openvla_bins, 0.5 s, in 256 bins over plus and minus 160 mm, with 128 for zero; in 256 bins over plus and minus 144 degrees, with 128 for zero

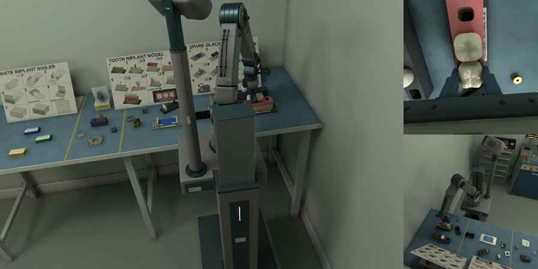R 265 -196 1699, 10 77 63, 11 62 -78, 37. Base. Camera 1032, -10 -77 -63

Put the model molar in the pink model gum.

128 128 128 128 128 128 124 128 128 128
